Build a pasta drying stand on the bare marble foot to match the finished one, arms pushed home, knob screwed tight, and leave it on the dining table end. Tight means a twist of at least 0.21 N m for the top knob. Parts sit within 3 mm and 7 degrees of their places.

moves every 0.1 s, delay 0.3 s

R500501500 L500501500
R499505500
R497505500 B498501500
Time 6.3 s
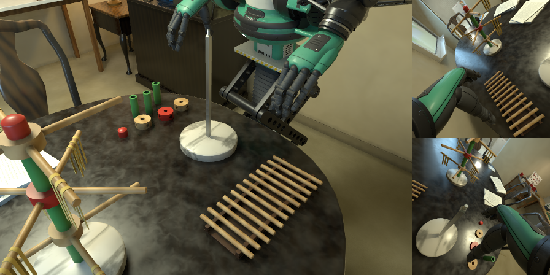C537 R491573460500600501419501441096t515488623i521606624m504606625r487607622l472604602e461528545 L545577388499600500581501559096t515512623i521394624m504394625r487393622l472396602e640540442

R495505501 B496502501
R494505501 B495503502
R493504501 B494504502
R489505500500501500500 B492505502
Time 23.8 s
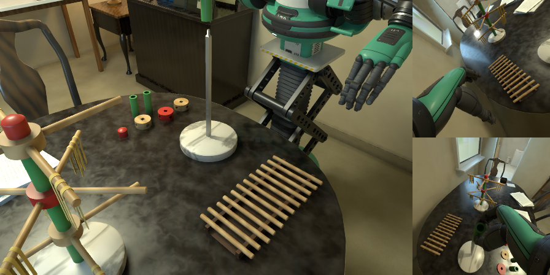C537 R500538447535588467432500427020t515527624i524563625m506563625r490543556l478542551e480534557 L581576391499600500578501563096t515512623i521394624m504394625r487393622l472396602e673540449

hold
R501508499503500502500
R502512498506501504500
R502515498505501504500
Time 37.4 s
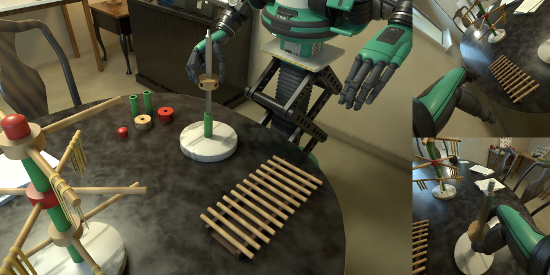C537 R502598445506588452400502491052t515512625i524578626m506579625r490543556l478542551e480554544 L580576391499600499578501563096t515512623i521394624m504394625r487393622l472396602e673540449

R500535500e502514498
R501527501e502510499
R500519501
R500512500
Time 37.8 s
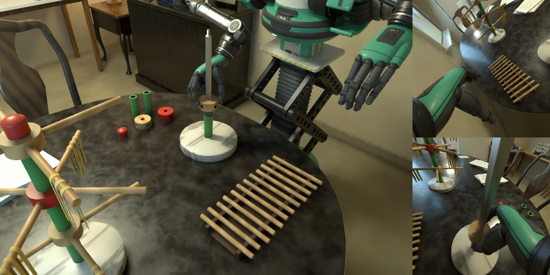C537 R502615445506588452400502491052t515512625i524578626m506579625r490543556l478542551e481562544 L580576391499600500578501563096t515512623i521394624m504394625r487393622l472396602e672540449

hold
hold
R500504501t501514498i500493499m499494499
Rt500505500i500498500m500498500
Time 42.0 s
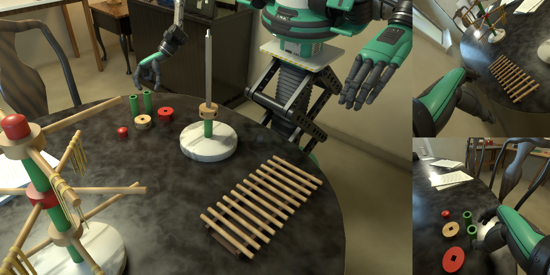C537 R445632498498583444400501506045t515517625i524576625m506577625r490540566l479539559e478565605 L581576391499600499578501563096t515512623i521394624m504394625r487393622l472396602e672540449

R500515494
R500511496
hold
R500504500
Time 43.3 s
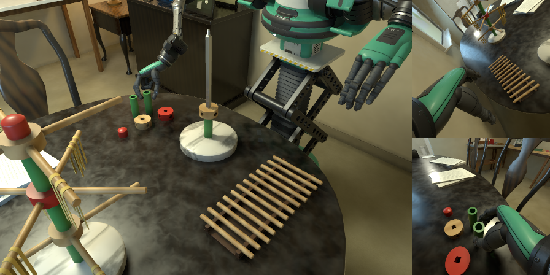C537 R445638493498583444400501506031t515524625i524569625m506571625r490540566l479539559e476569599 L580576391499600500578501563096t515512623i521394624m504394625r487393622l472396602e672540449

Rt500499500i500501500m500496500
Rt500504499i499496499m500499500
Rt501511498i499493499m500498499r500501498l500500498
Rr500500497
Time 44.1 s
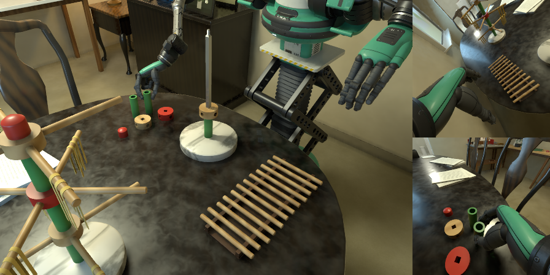C537 R445638493498583444400501506022t515529624i524565626m506566625r490540564l479539558e477569599 L580576391499600500578501563096t515512623i521394624m504394625r487393622l472396602e672540449

R503485498t502514496r500500497l500500498e499489500
R509476492501500500500l500500498
R516469486r500501497l500501498
R520462482502500500500t502515496i498491497m500494498l500501498
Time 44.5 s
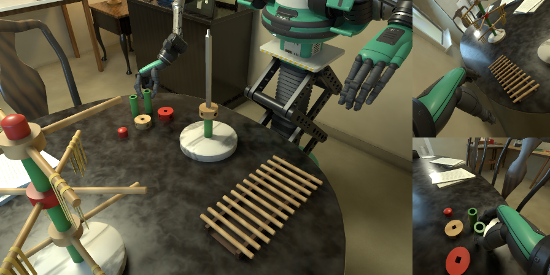C537 R445636493498583444400501506021t515529624i524564625m506565625r490540561l479540555e476568599 L580576391499600500578501563096t515512623i521394624m504394625r487393622l472396602e672540449

R521460481t502517495i498490497m500493498
R520458481r499501499l500501499e496484484
R520457482501500499500l500501499e496481483
R518456482r500501499e496480483
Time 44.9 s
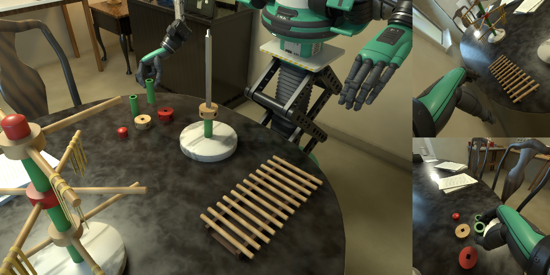C537 R451622489497583445400501506021t515529624i524564626m506565625r490541557l479540552e475563597 L580576391499600500578501563096t515512623i521394624m504394625r487393622l472396602e672540449

R518457483501500500500e497482480
R516455482501500500500e498482480
R516455483501500500500e500479477
R516456483e501478477
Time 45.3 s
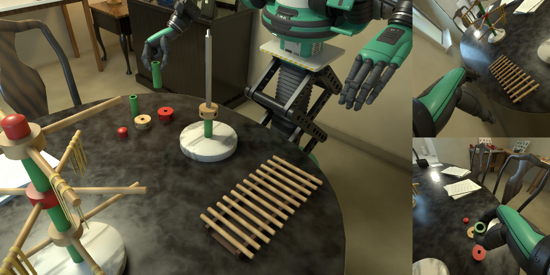C537 R459602481498584446400501506020t515529624i524564626m507565625r490542556l478541551e474556590 L581576391499600500578501563096t515512623i521394624m504394625r487393622l472396602e672540449

R517456483501499500500e502478477
R517456482e504477475
R518457482501500500500e507477472
R519457481501500500500e509474471
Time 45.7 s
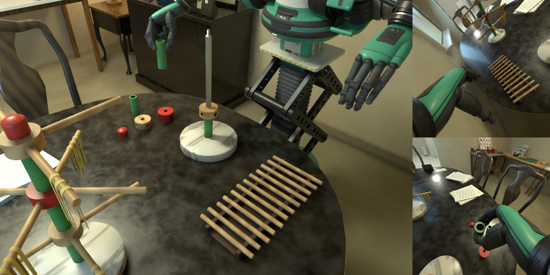C537 R466581474497585447400501506020t515529624i524564626m506565625r490542556l478541551e473547582 L580576391499600499578501563096t515512623i521394624m504394625r487393622l472396602e673540449

R522460480
R525462478501500500500
R528466476501500500500
R532470474501500500500
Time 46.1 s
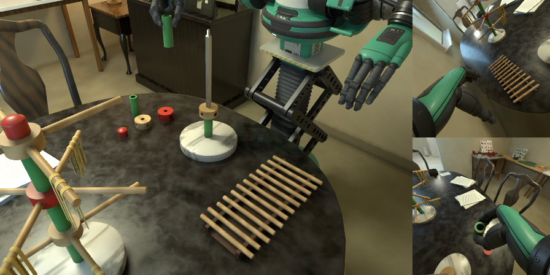C537 R474561466498586449400501506020t515529624i524564626m506565625r490542556l478541551e476537570 L580576391499600500578501563096t515512623i521394624m504394625r487393622l472396602e672540449

R535477474501500500500
R535485476501500500500e523482468
R532494479501500500500e522485473
R526501483501500500500e518490479
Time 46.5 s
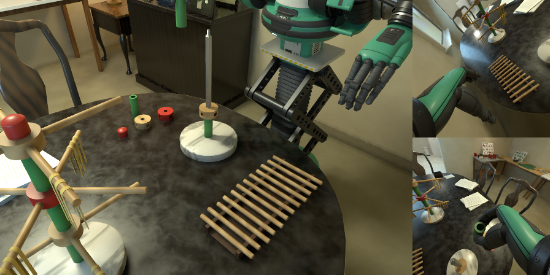C537 R486544457498587451400501506020t515529624i524564626m506565625r490542556l478541551e482528556 L580576391499600500578501563096t515512623i521394624m504394625r487393622l472396602e673540449

R519506488e514492485
R511511493e508493495
R505512497500499500500e504495499
R502510499
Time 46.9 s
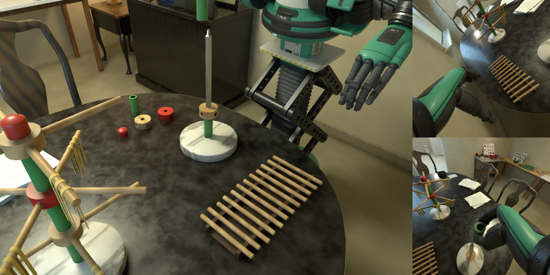C537 R499539448498588453400501506020t515529624i524564626m506565625r490542556l478541551e491522544 L581576391499600500578501563096t515512623i521394624m504394625r487393622l472396602e672540449

hold
R500505500
hold
R500506500501501500500
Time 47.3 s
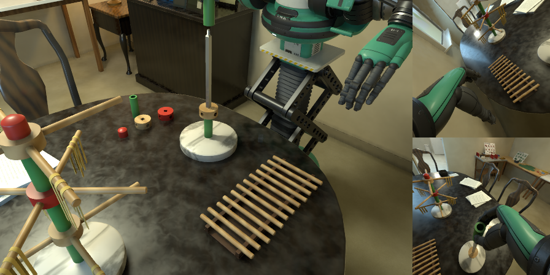C537 R503541445498588453400501505020t515529624i524564626m506565625r490542556l478541551e494520543 L580576391499600500578501563096t515512623i521394624m504394625r487393622l472396602e672540449

R499510500502501500500
R499514499503500501500
R499517499
R500519500
R500519501
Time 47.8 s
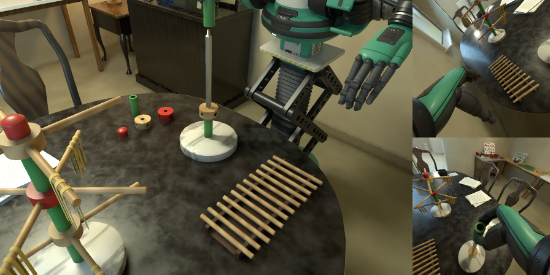C537 R502542445498589454400501506020t515529624i524564626m506565625r490542556l478541551e494520542 L581576391499600500578501563096t515512623i521394624m504394625r487393622l472396602e672540449

R500520500
R500524500
R500531500
R500540500e494510500
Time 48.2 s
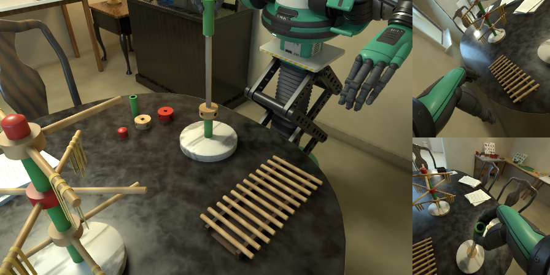C537 R502548445497590456400500506020t515529624i524564626m506565625r490542556l478541551e493523541 L580576391499600500578501563096t515512623i521394624m504394625r487393622l472396602e672540449

R500546500
R500549501t503517495i499490497r499501500
R500550501
R500550500e495518495
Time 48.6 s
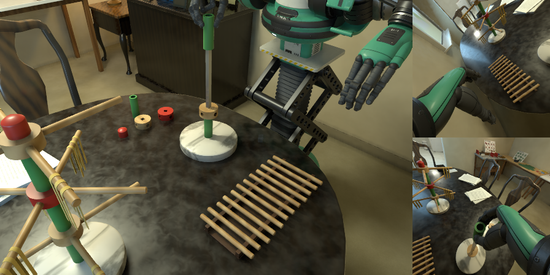C537 R502559445497590456400500506020t515529624i524564626m506565625r490542556l478541551e490526541 L580576391499600500578501563096t515512623i521394624m504394625r487393622l472396602e672540449

R500549500e495516497
R501549500e497517495
R500549500e497518495
R500543500e499516494
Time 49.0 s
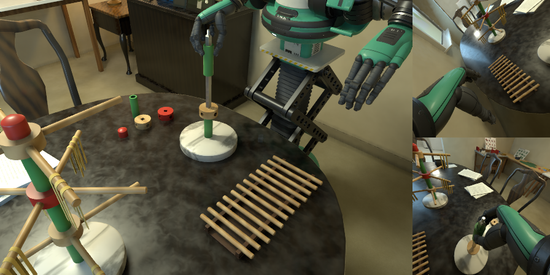C537 R502578445497590456400500506020t515529624i524564626m507565625r490543556l478542551e487534540 L580576391499600500578501563096t515512623i521394624m504394625r487393622l472396602e673540449

R500535500e499513496
R500527501
R500520500
R500511500
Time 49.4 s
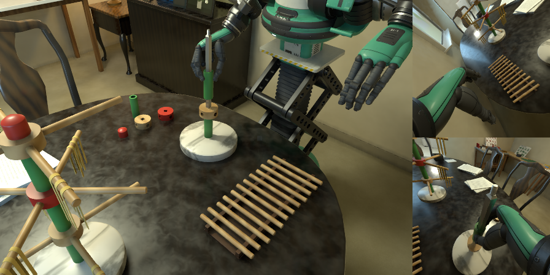C537 R502596445497590456400500506020t515529624i525564626m507565625r490543556l478542551e486541538 L580576391499600500578501563096t515512623i521394624m504394625r487393622l472396602e672540449

hold
hold
hold
hold
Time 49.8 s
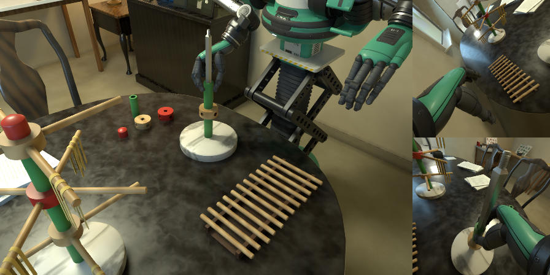C537 R502603445497590456400500506020t516529624i525564626m507565625r490543556l478542551e486544537 L580576391499600500578501563096t515512623i521394624m504394625r487393622l472396602e672540449

Rt502511497i499493498m499496498
R500504500t500503500i500498500m500499500
Rt500499500i500501500m500501500
Rt500499500i500502500m501502500
Rt500498500i500502500m500502500
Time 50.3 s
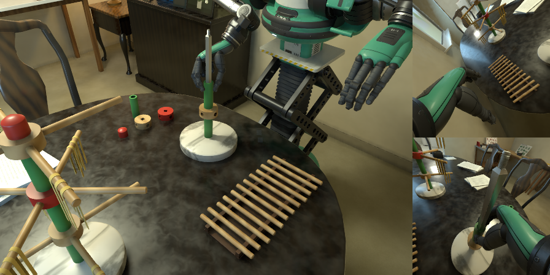C537 R502603445497590456400500506020t516529624i525564626m506565625r490543556l478542551e486544537 L580576391499600500578501563096t515512623i521394624m504394625r487393622l472396602e672540449

Rt500498500i500502500m500503500
Rt500494500i499507500m500506500r500499502l500499501
Rt500492500i499509500m500508500r500499504l501497503
R500500503l501498505
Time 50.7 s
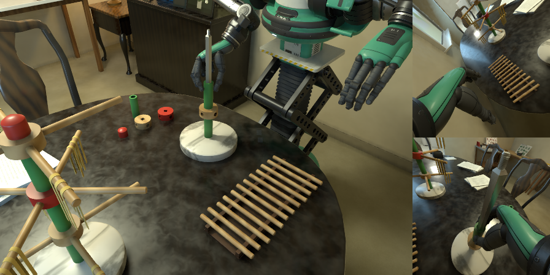C537 R502602445497590456400500506025t515526625i525566626m507567625r490543556l478542551e486544537 L580576391499600500578501563096t515512623i521394624m504394625r487393622l472396602e672540449

R501493506t499500500i500500499m500500501r500499506l500499503
R501486510t500497500i500502499m500502500l500500502
R500483512t500492500i500508500m500508500r500499505l500500502
R496487517t500486500i500514500m500514500r500500502e494488516
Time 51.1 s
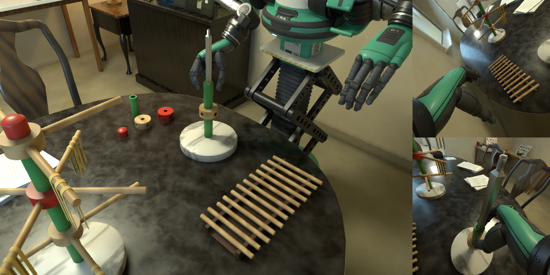C537 R502601446497590456400500506041t515519625i524575626m506575625r490541560l479539555e486544538 L580576391499600500578501563096t515512623i521394624m504394625r487393622l472396602e672540449

R491495523t500486500i500514500m500514500r500500502l501500502
R483506530499500500500l501500502
R475516537
R471527538499500500500l500500501e483508543
